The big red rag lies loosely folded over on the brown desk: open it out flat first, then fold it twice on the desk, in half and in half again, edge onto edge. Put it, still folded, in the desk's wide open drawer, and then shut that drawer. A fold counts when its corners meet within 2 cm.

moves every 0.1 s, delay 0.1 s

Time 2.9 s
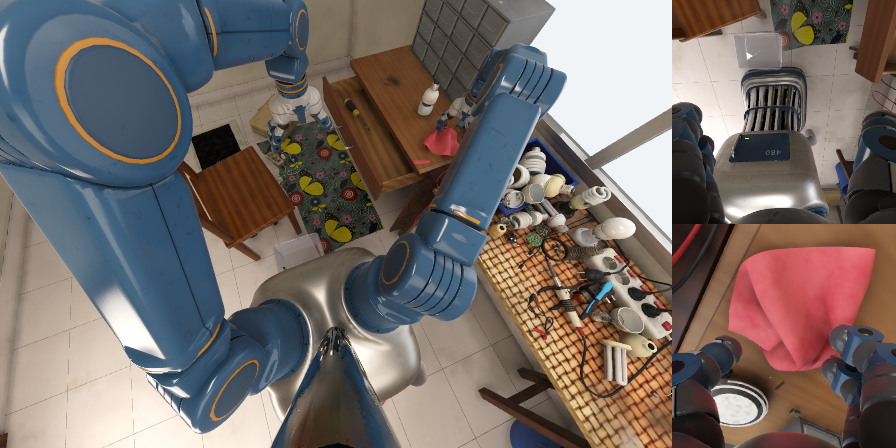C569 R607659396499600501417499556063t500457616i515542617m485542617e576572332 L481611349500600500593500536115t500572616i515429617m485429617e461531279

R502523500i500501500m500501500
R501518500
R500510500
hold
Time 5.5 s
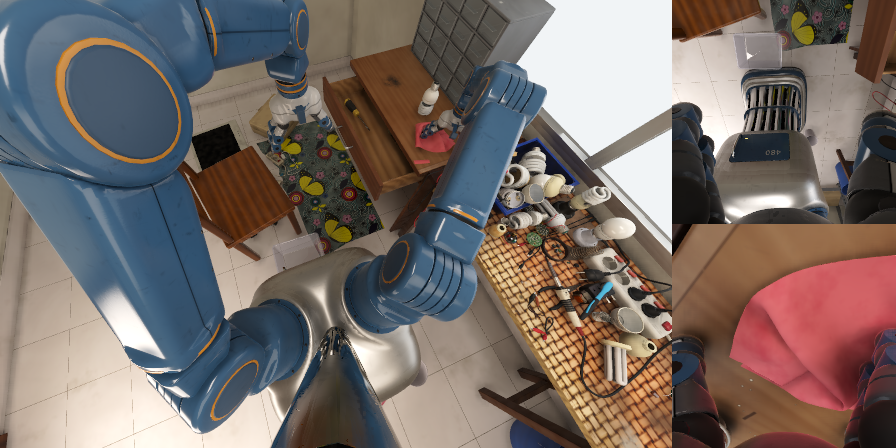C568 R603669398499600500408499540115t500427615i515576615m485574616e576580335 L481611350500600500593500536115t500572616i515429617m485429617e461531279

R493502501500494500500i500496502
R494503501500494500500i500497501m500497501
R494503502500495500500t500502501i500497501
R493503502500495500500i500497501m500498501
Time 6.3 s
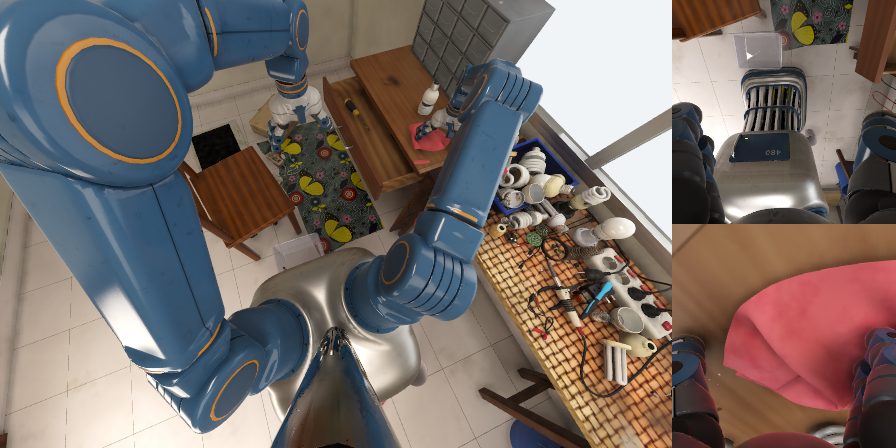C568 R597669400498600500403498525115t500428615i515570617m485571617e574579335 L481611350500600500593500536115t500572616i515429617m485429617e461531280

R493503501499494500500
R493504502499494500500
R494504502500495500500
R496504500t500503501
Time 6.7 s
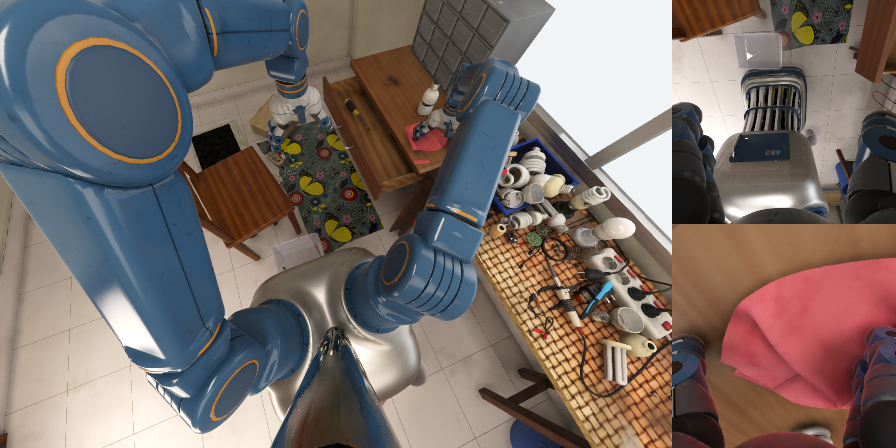C568 R595669401498600500401498516115t500428615i515571618m485570618e573579336 L481611350500600500593500536115t500572616i515429617m485429617e461531280

hold
Rt500505502
Rt500506502
R500498500t500505503i500496500m500496500
R499490500t500506501i500490500m500491500
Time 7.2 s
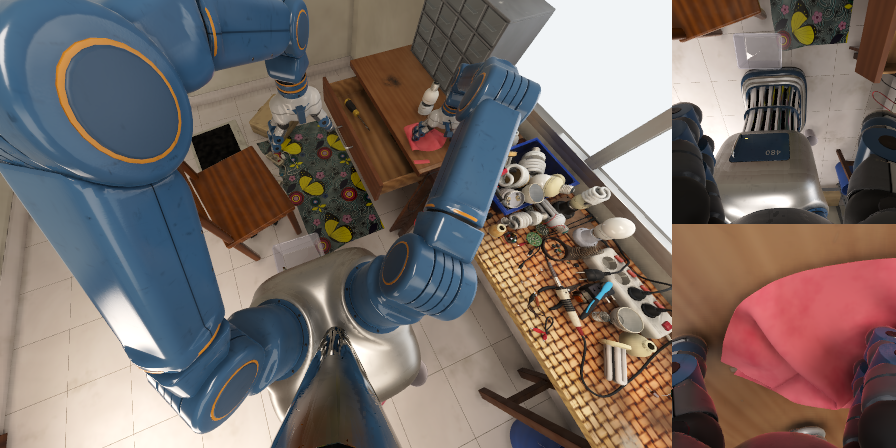C568 R594669401498600500401498515115t500430616i515570618m485570618e573579336 L481611350500600500593500536115t500572616i515429617m485429617e461531280

R498481500500501500500i500490500m500490500
R497471499500503500500t500502499i500497499m500497499
R494468498500509499500t500502499i500498499m500497499
R492473498499519499500t500503499i500499499
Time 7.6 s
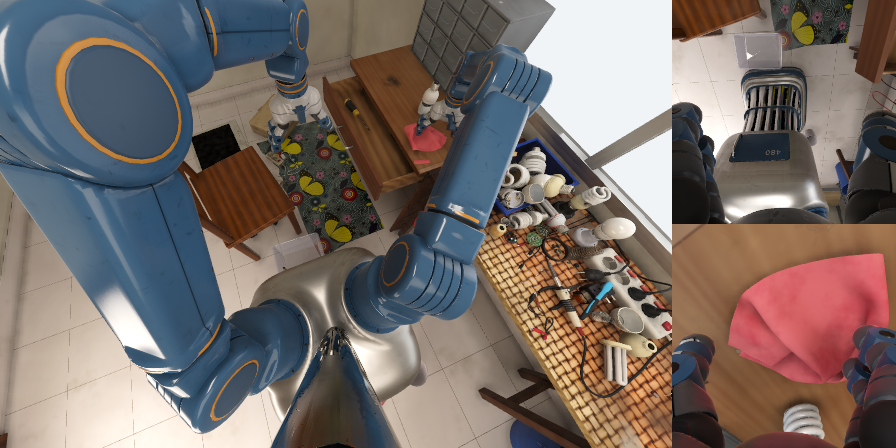C568 R593659400498600500402498519103t500435617i515561618m485561618e572573334 L481611350500600500593500536115t500572616i515429617m485429617e461531279

R490479498499527500500
R489481498500530499500t500502500i500498500m500498500
R488481497500530499500t500500499i500499500m499500500
R487482497499529500500t500501500
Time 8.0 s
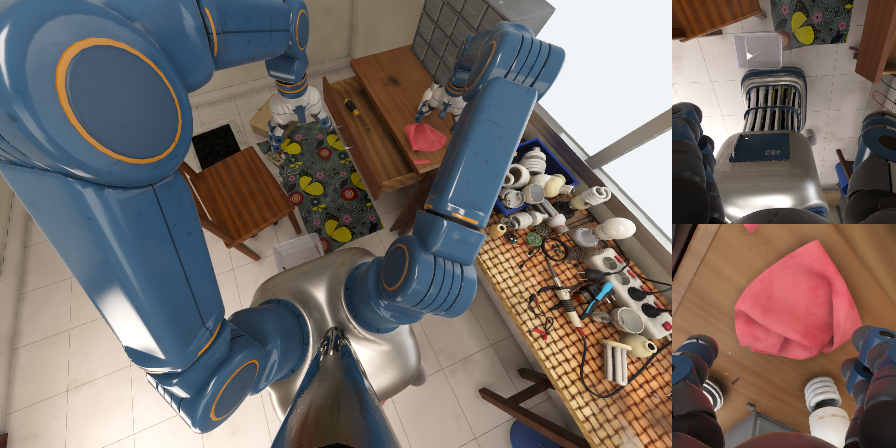C569 R588650400500600500417500556098t500438616i515559617m485559617e568564333 L481611349500600500593500536115t500572616i515429617m485429617e461531279

R488484498499527500500
R490487498500523499500t500501500
R493489498500517499500m501500500
R496494499499509500500
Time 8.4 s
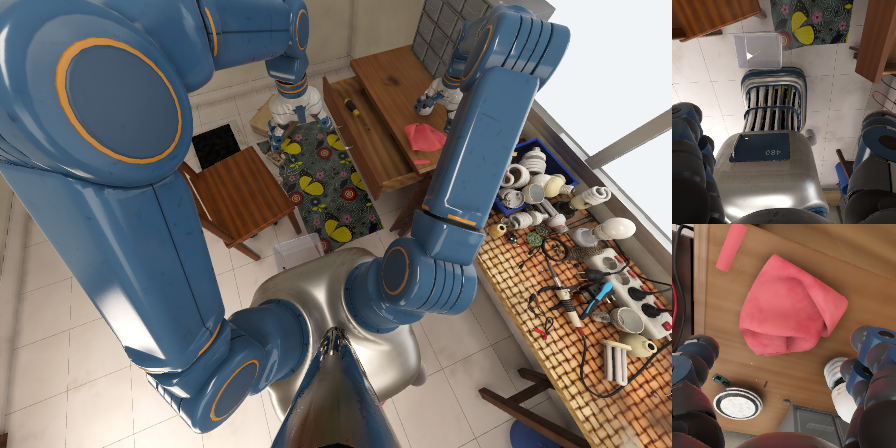C569 R583644399500600500444500583098t500439616i515559617m484559617e563558331 L481611349500600500593500536115t500572616i515429617m485429617e461531279

hold
hold
hold
R507506503501496500500t500504500i500496500m500496500
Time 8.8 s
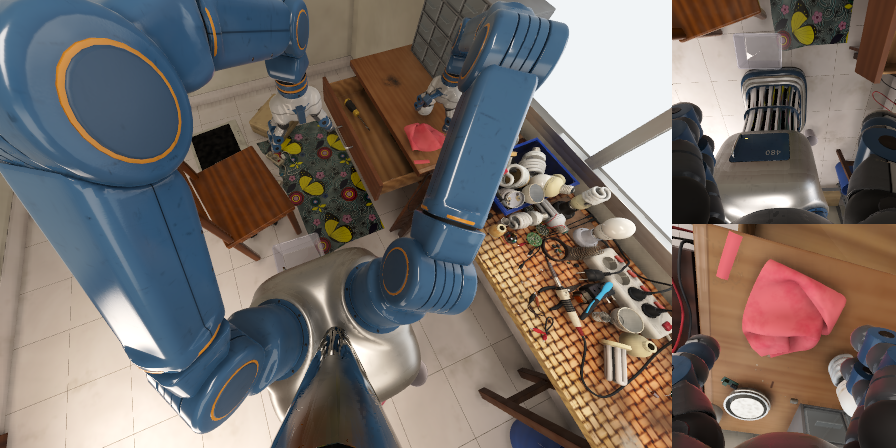C569 R583643399500600499448501586097t500439616i515559617m485559617e562557331 L481611349500600500593500536115t500572616i515429617m485429617e461531279

R514514507501492500500t500510500i500490500m500491500
R516518508501491500500t500512500i500488500m500488500
R516517508502491500500t500512500i500488500m500488500
R516516508502491500500t500512500i500488500m500488500
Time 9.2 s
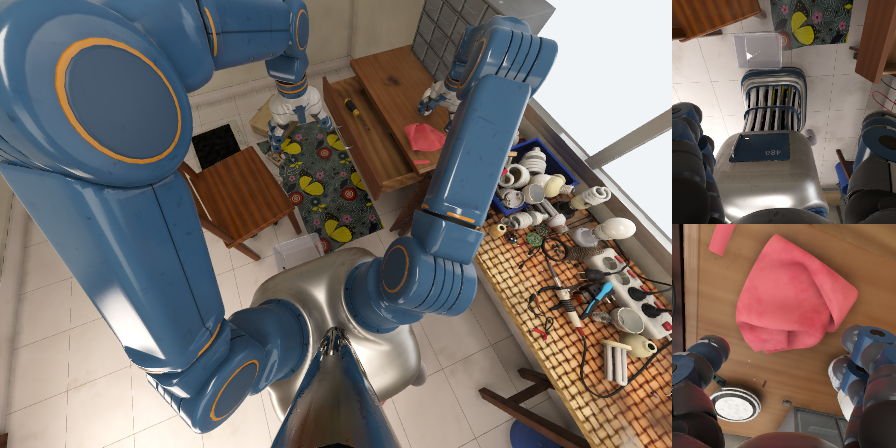C569 R588649401500600500439500579079t500449616i515550617m485550617e565563333 L481611349500600500593500536115t500572616i515429617m485429617e461531279

R515516508501492500500t500502500i500498500m500498500
R511516506501493500500t500510499i500492499m500492499
R508516504501495500500t500504500i500496500m500496500
R504514502t500502500i500498500m500498500
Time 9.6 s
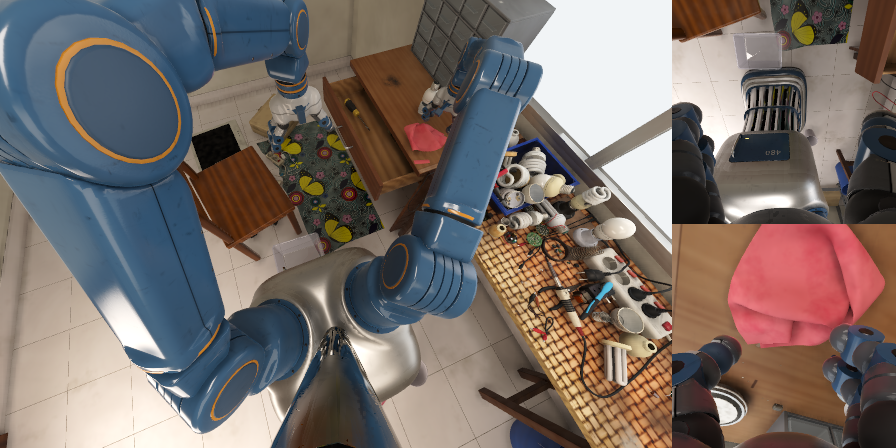C569 R594656405500600502430499572062t500458616i515542617m485542617e569573336 L481611349500600500593500536115t500572616i515429617m485429617e461531279

R502514500t500509498i500492499m500492499
R500514500t500501500i500499500m500498500
R500513500t500506499i500495499m500495499
R500511500t500497501i500502501m500501501
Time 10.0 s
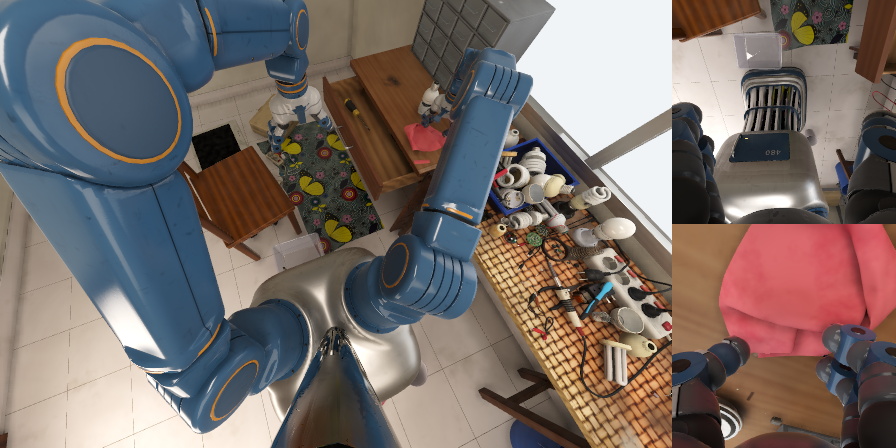C569 R595662405500600502430498571052t500463615i515537617m485537617e570578337 L481611349500600500593500536115t500572616i515429617m485429617e461531279

R500509500
R500507500
R500507499i500501500m500501500
R500507499
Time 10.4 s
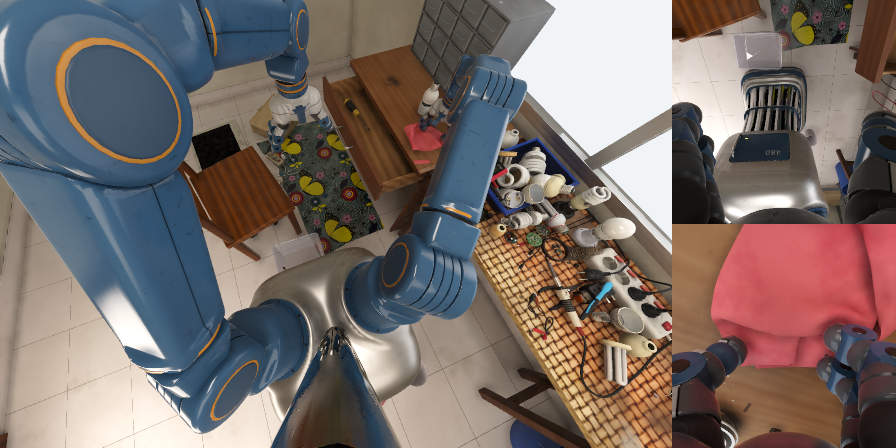C569 R595666405500600502430498571056t500460616i515538618m485538618e570580338 L481611350500600500593500536115t500572616i515429617m485429617e461531279

R500507500
hold
R501502499
hold
hold
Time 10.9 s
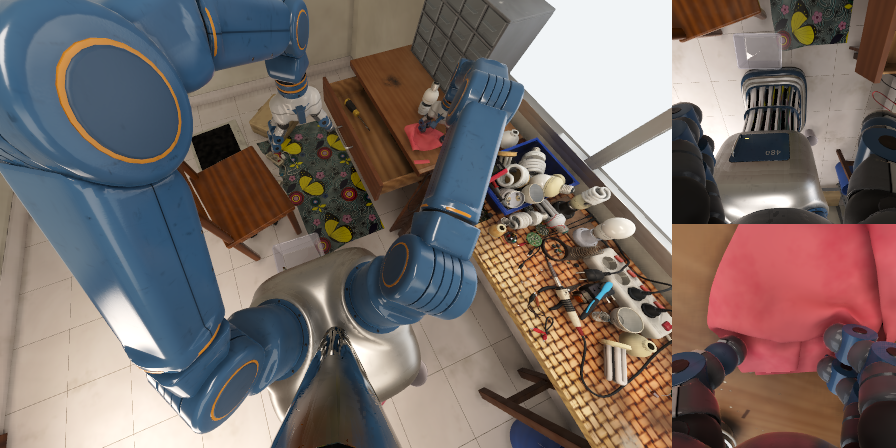C568 R595668405500600503430498571056t500460616i516538617m485539617e570582338 L481611350500600500593500536115t500572616i515429617m485429617e461531280

Rt500497500i499503500m500503500
R501503499t500490500i499510500m500508500
R501503499500499499500t500482499i499518500m500513500
R501503499t500476498i499525499m500517500
R500503499499499500500t500473496i500528497m500519500
R500504499499499500500t500485498i500528494m500515499
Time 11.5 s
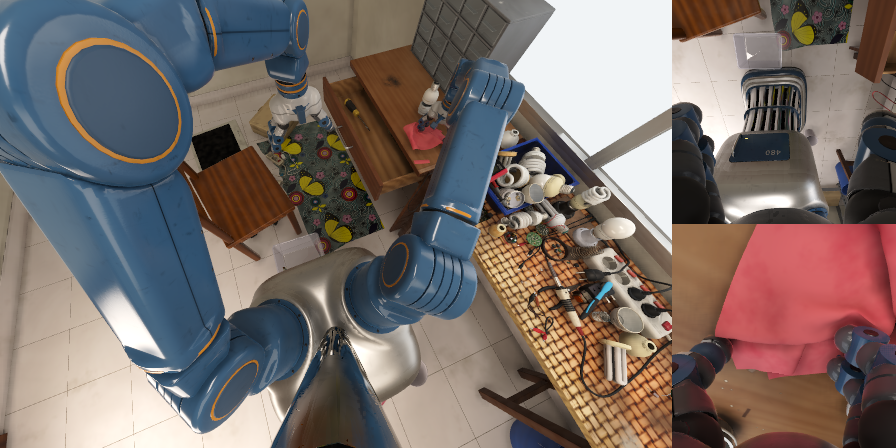C568 R595668405501600503429498570082t500445616i515550617m485550618e570582338 L481611350500600500593500536115t500572616i515429617m485429617e461531280

Rt500496500i501521493
R500502499500499499500t500502502i501509497m500505499
R500501499499498500500t500503502i500494503
R500502500499498500500i500488505m499502500
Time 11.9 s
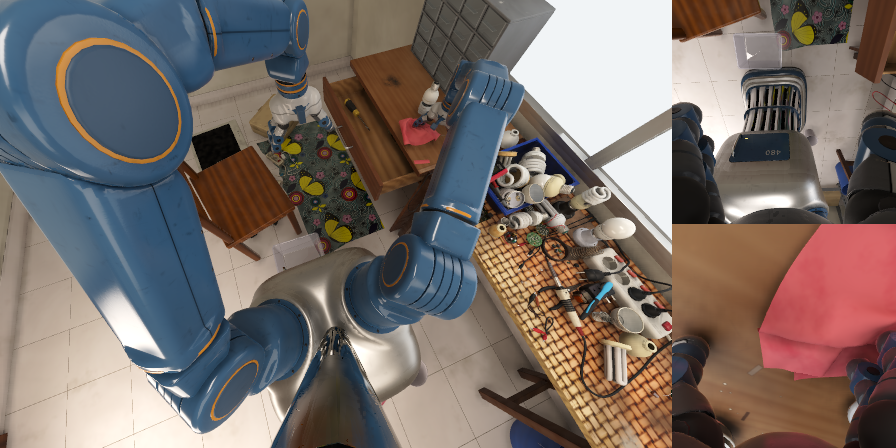C568 R595669405500600503428498569115t500432615i515577612m485564617e570582338 L481611350500600500593500536115t500572616i515429617m485429617e461531279

Rt500502501
R500503499500499500500t500502501i500492503
Ri500493502
R501503499500499500500t500503501m500499500
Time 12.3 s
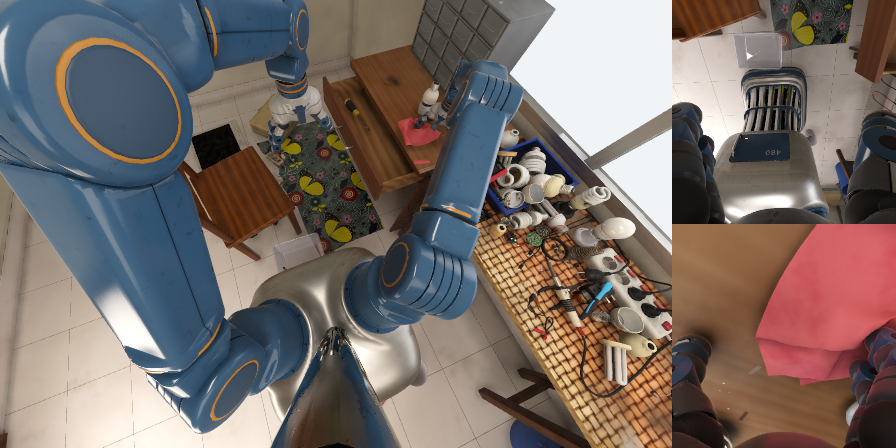C568 R596669405500600503427498568113t500433616i515569616m484566617e570583338 L481611350500600500593500536115t500572616i515429617m485429617e461531280

R501504499500498500500i501493502
Ri501493502
R501503499
R501503500499498500500i501493503
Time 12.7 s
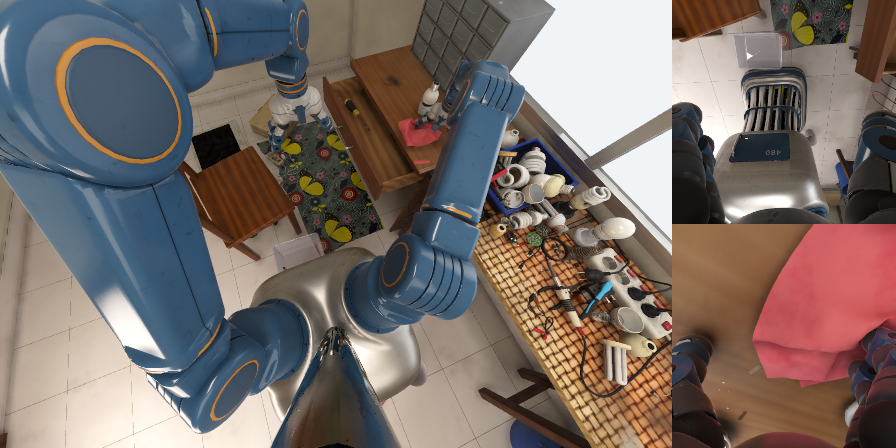C568 R596669405500600503426498567110t500434616i515567616m484565617e571582338 L481611350500600500593500536115t500572616i515429617m485429617e461531280

Ri501493503
R501504499500498499500t500502501i501493503
Ri501492502m501499500
hold
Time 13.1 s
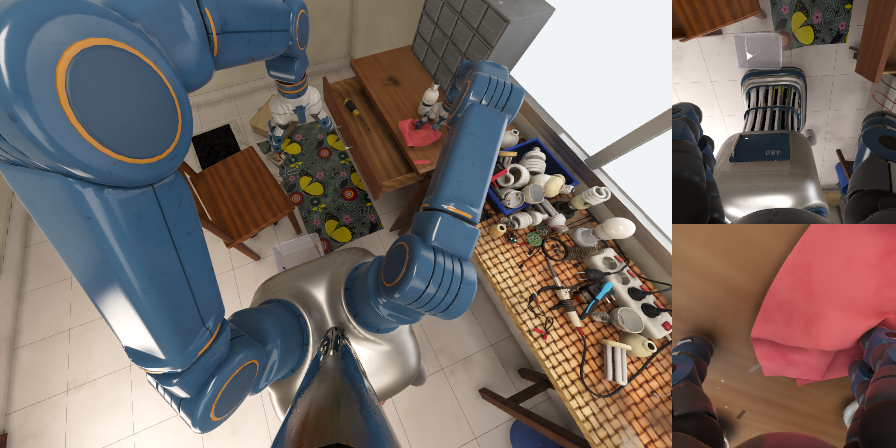C568 R596669405500600503424498565109t500434616i515566617m484565617e571583338 L481611350500600500593500536115t500572616i515429617m485429617e461531280

R500504499i501492502
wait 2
R501497499
R501494499t500501500i501492502
R500491499
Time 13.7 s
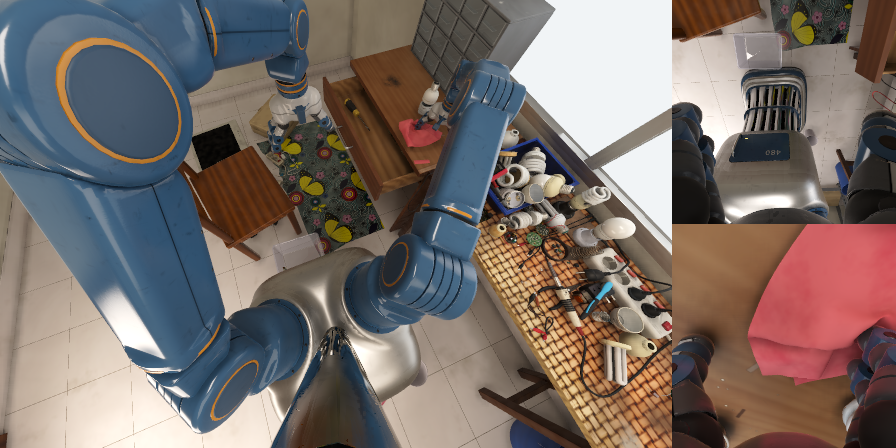C568 R596668405500600503424498565106t500435616i515563618m485564617e571582338 L481611350500600500593500536115t500572616i515429617m485429617e461531280

R499489499t500499499i500503499
Ri499505498
Ri499506498
R501499500
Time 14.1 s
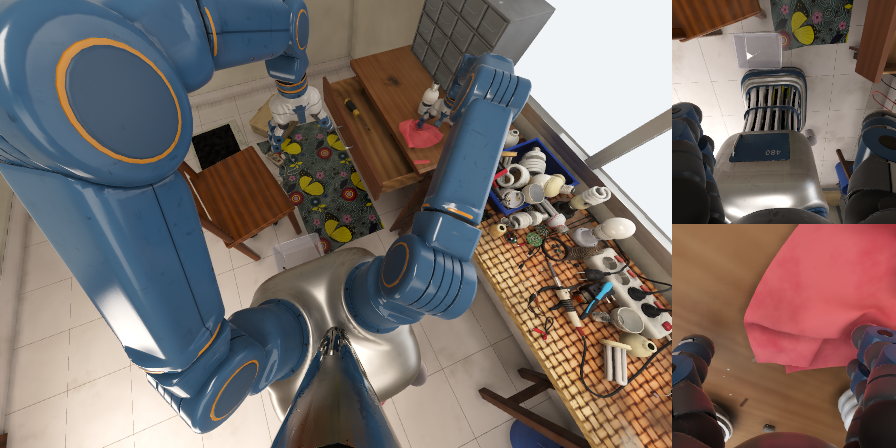C568 R596665405501600503424499565105t500435616i516561618m485564617e570579337 L481611350500600500593500536115t500572616i515429617m485429617e461531280

hold
Ri500501500
hold
R500498500t500506500i500494500m500494500
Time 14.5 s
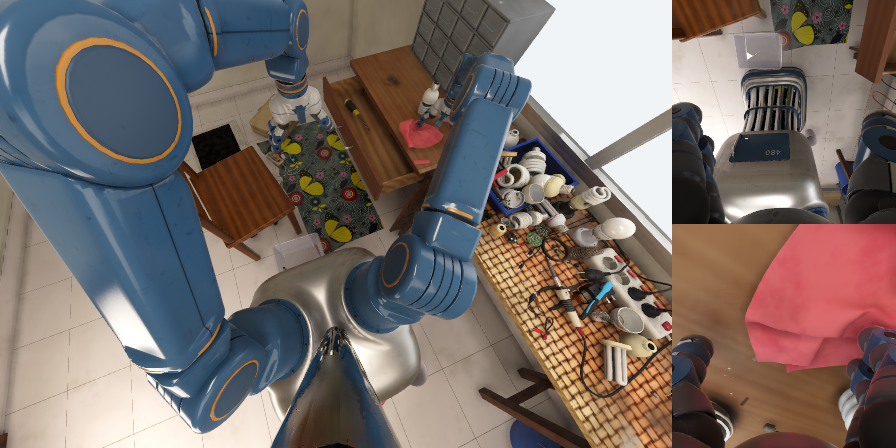C569 R596665405501600502424499565107t500434616i515564617m485564617e570579337 L481611350500600500593500536115t500572616i515429617m485429617e461531279

R500494500t500512500i500488500m500488500
R499491501500499500500t500512500i500488500m500487500
R497492504501497500500t500512500i500488500m500488500
R495495506502496500500t500512500i500488500m500488500
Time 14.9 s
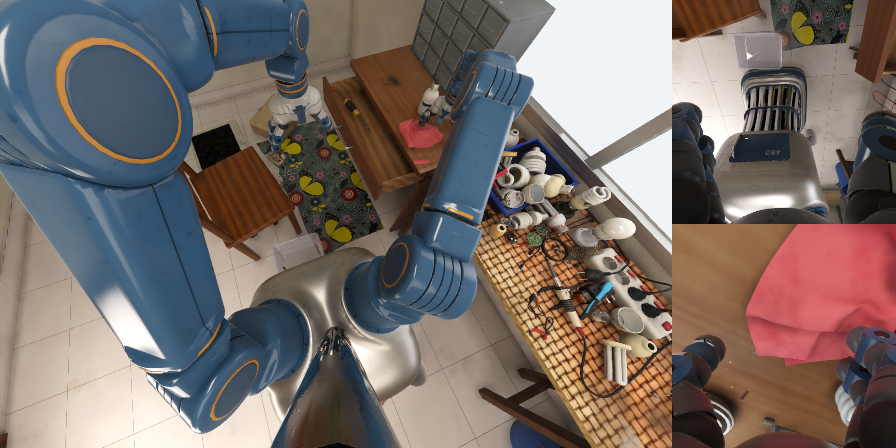C568 R596662405501600503423499564086t500445616i515554617m485553617e570578337 L481611350500600500593500536115t500572616i515429617m485429617e461531279

R495497507503496500500t500512500i500488500m500488500
R495498508503495499500t500502500i500498500m500498500
R494499508504494499500t500510499i500492500m500492500
R494501507503495500500t500504500i500496500m500496500
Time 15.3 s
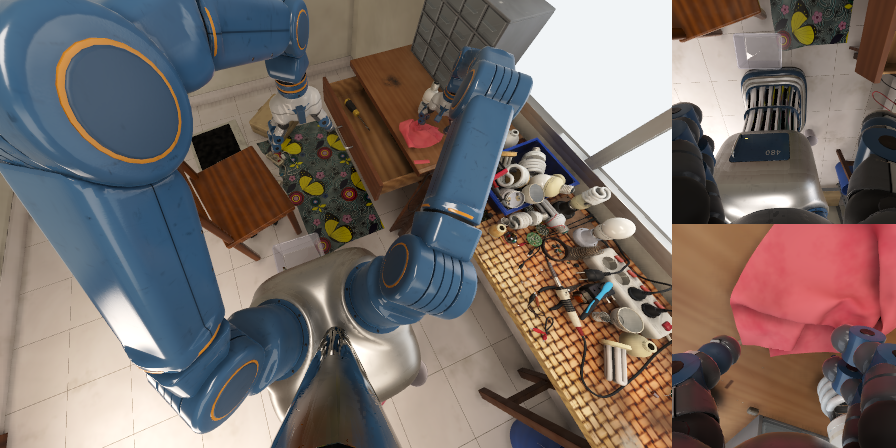C569 R593661409501600507419497558067t500455616i515544617m485544617e569577337 L481611350500600500593500536115t500572616i515429617m485429617e461531279

R496503506502496500500t500504500i500495500m500495500
R498505504t500508499i500493499m500493499
R499505502501499500500t500501500i500498500m500499500
R499505501
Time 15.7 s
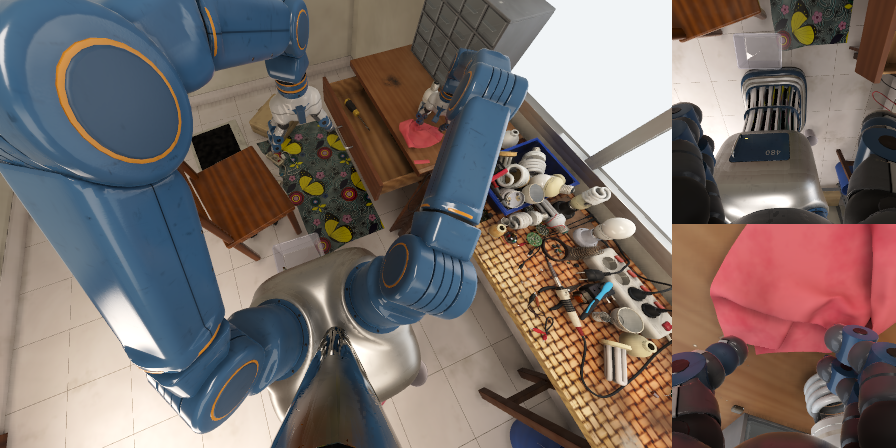C569 R592663411501600510416495554053t500462616i515538617m485537617e569579337 L481611349500600500593500536115t500572616i515429617m485429617e461531279

R499505500
R500506500
R500506499
R500506499
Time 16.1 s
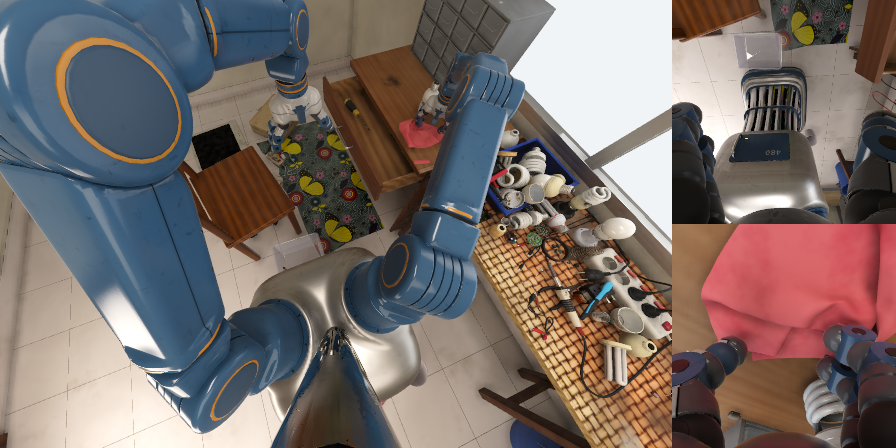C569 R592665411501599510416495554055t500461616i515538617m485538617e569580338 L481611350500600500593500536115t500572616i515429617m485429617e461531279

R500506500
R500506500
R500505500
R500504499
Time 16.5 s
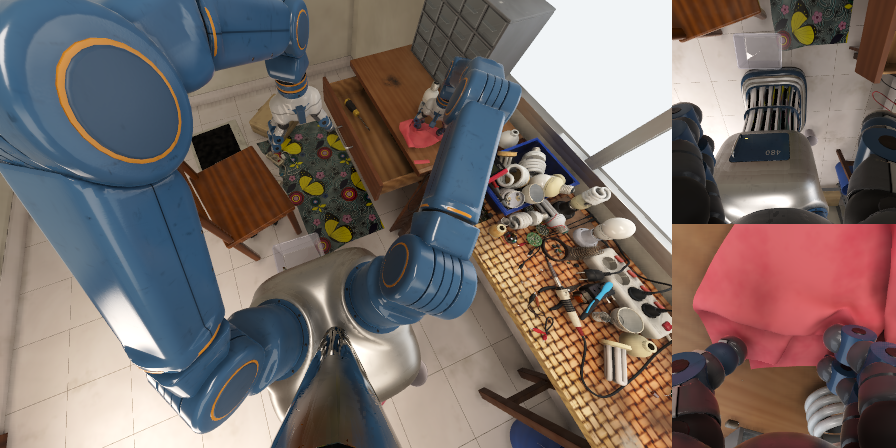C569 R591668411501599510416495554055t500461616i515538617m485539617e569582338 L481611350500600500593500536115t500572616i515429617m485429617e461531279

Rt500499500
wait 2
Rt500499501
R500504500499500500500
R500505500498500498500t500498501
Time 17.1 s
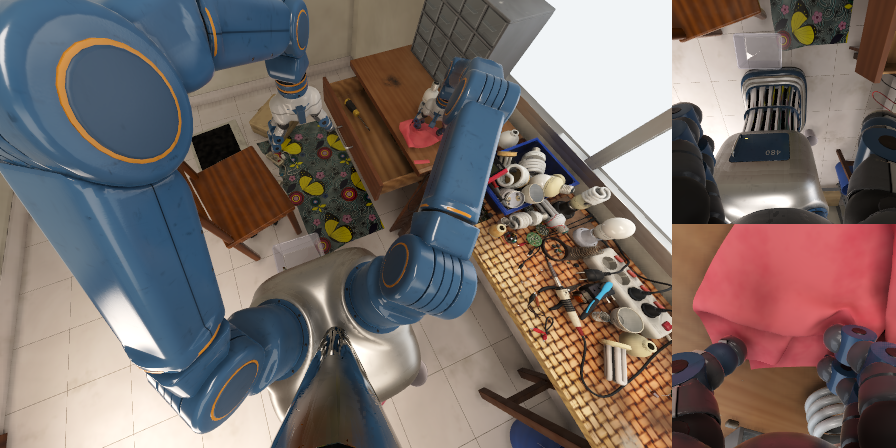C568 R592668411501599510416496554055t500461615i515538617m485539617e569582339 L481611350500600500593500536115t500572616i515429617m485429617e461531280

R500505500499500497500
R501505499
Ri501502501
hold
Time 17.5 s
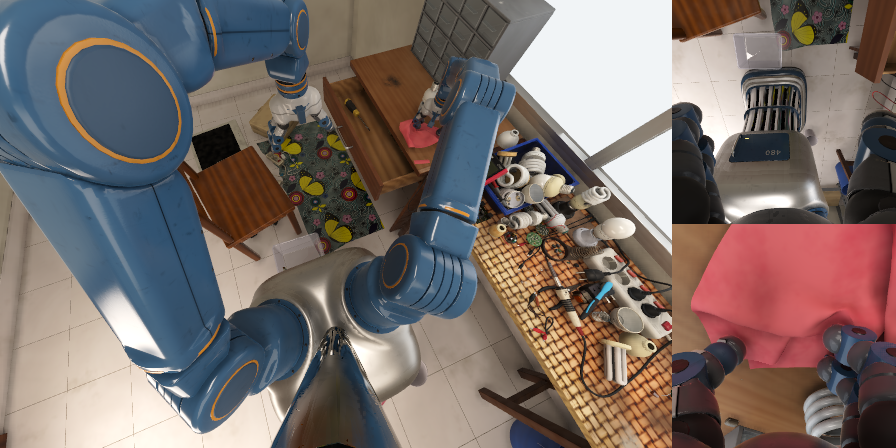C568 R591668412504600509416498554056t500460616i515538617m485539617e568583339 L481611350500600500593500536115t500572616i515429617m485429617e461531280

hold
R501505498499501500500t500493500i500508501m500506500
R503505496499502500500t500486499i500515500m500511500
R503505495498502500500t500478498i500523499m500516500
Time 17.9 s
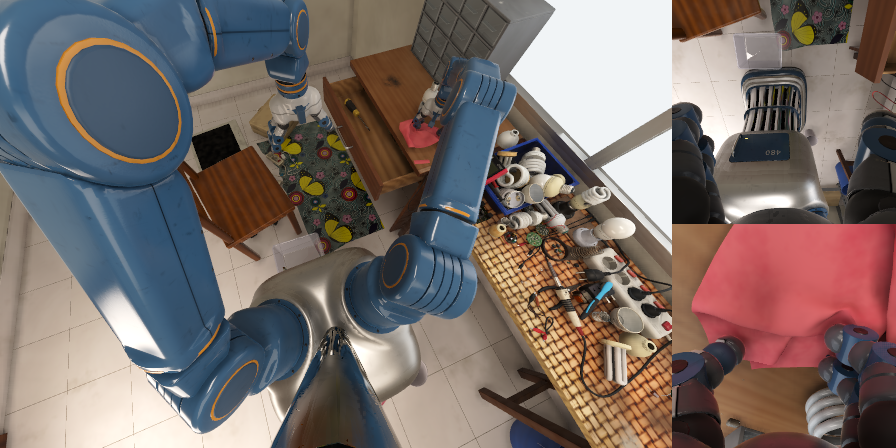C568 R592668411503600509416498555061t500457616i515540617m485541617e568583339 L481611350500600500593500536115t500572616i515429617m485429617e461531280

R502505496498502500500t500474497i500529498m500518500
R501505497499502500500t500484499i501529496m500514500
R501504497499502500500t500495500i501523494
R502502497499503499500t500502501
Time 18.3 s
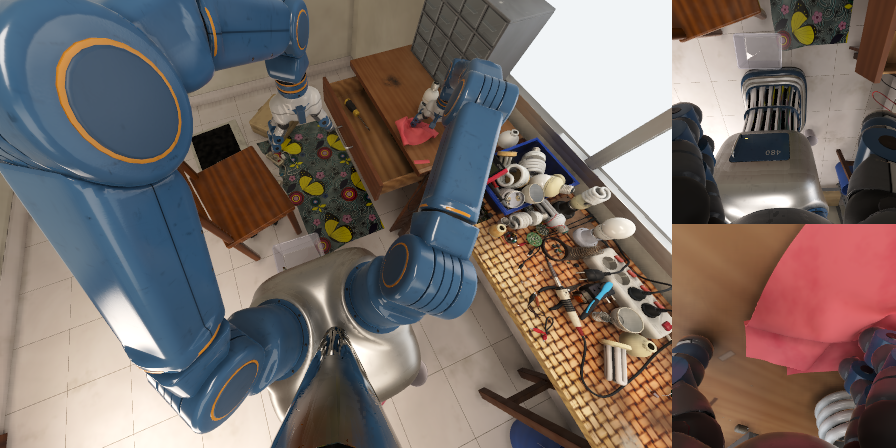C568 R593669409502600507418498557108t500433615i515568615m485559618e569583339 L481611350500600500593500536115t500572616i515429617m485429617e461531279

R502502497498503499500t500504501i500500501m500502499
R502503497498502500500t500504501i500492504m499500500
R502504497499502500500t500507502i500486506m499495501
R502504497499503500500t500511502i500484505m499490502
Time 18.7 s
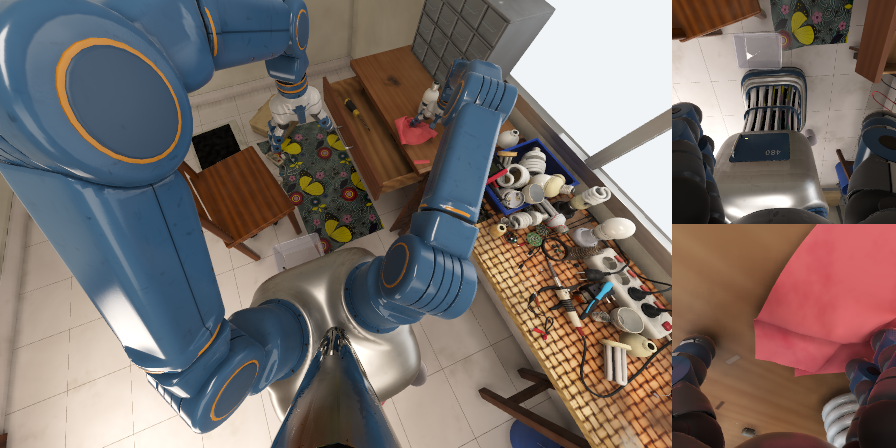C568 R594669409503600506420499560108t500437616i515572615m485563617e569584339 L481611350500600500593500536115t500572616i515429617m485429617e461531280

R502505496499503501500t500500501i500489502m500499500
R503505496499502501500t500498500i500491502m500502500
R503506495498502501500t500496499i500492501
R503506495498503501500t500497499
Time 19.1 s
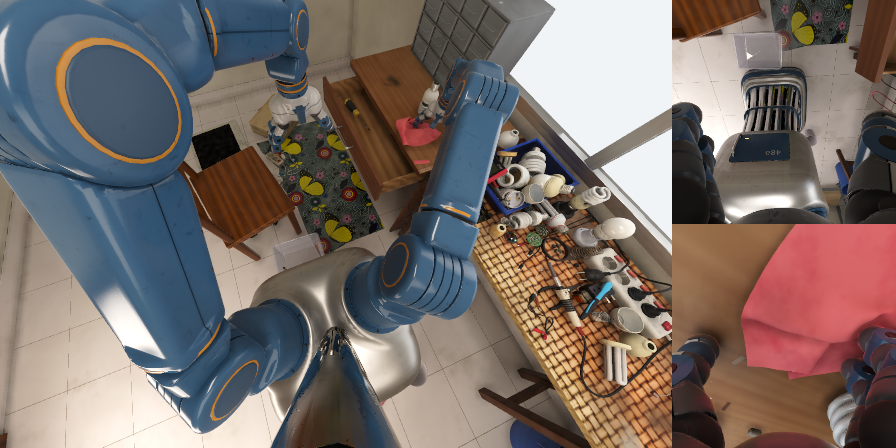C568 R594668408502600505422499562102t500438617i515564617m485560618e569583339 L481611350500600500593500536115t500572616i515429617m485429617e461531280

R503505495499503500500i500492501
R504505495499503500500i500491502
R504505495498502500500
R503505496498502499500
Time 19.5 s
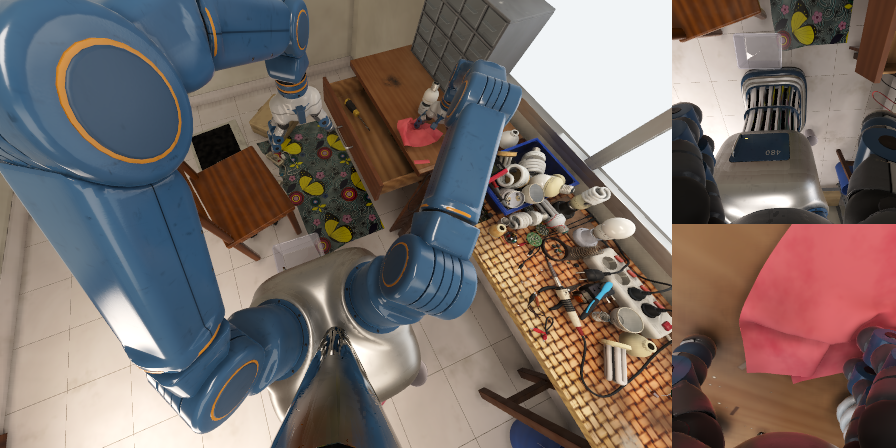C568 R595669407501600504425498566104t500436616i515563616m485561618e570583338 L481611350500600500593500536115t500572616i515429617m485429617e461531280

Ri500491502
hold
hold
R497505495498500500500i499490503
R490505490496499500500t500501500
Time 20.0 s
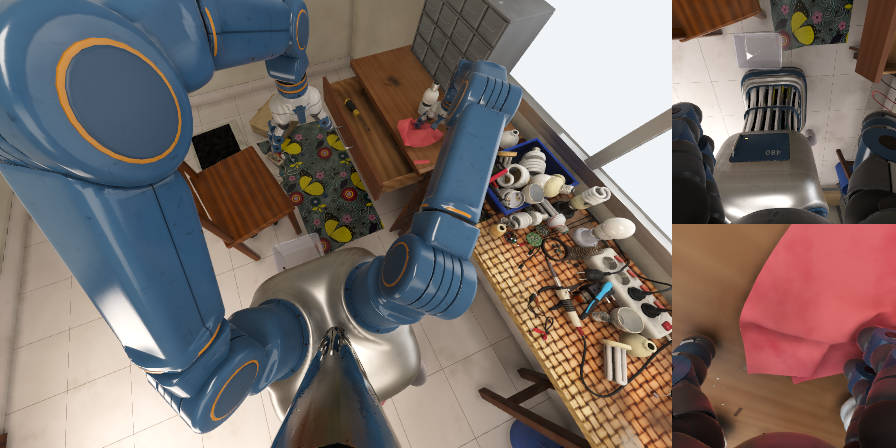C568 R595669407501600504426498567104t500436616i515563616m485562618e570583338 L481611350500600500593500536115t500572616i515429617m485429617e461531280

R483504486495499500500
R480504485i503491502
R481505486i505493502
R481505486
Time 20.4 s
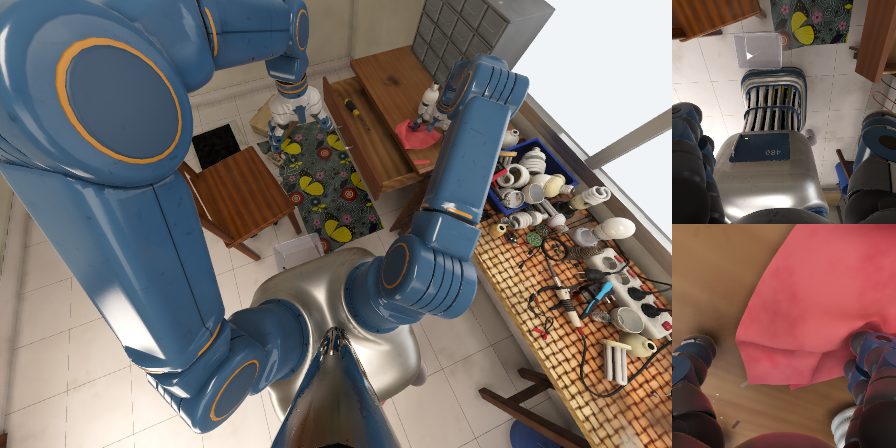C568 R589668402499600501425498567101t500437616i511559618m485562618e569577337 L481611350500600500593500536115t500572616i515429617m485429617e461531280

R481505486i507496501
R480504486
R484504489i507498501
R492505494i506499501
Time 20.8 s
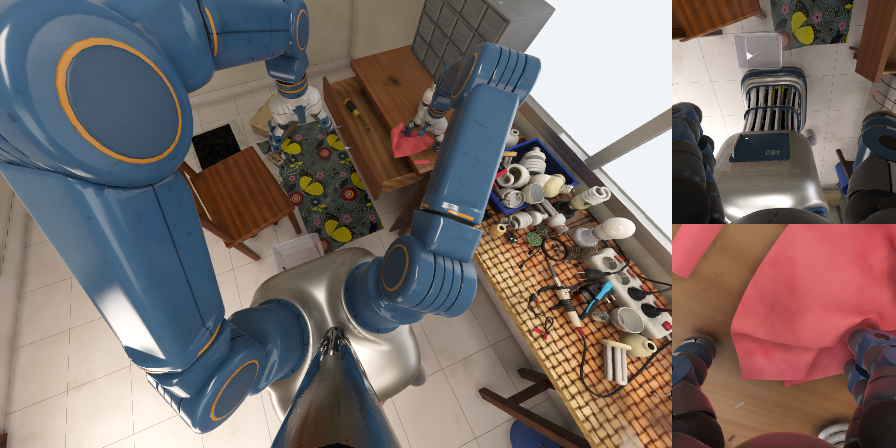C568 R581668397499600501425498567100t500437616i513558618m485562618e566569336 L481611350500600500593500536115t500572616i515429617m485429617e461531280

hold
Ri505499500
Ri504499500
Ri504500500
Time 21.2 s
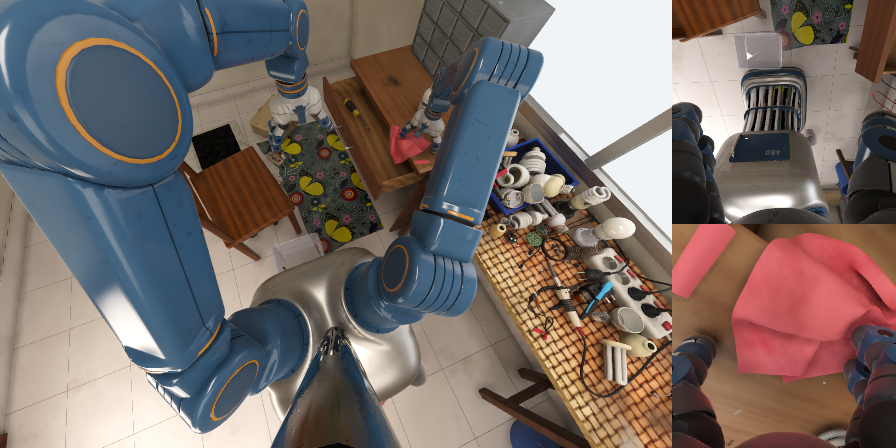C568 R580668396499600501425498567101t500437616i516559618m485562618e565568336 L481611350500600500593500536115t500572616i515429617m485429617e461531280

Ri503500500
Ri502500500
hold
Ri501499501
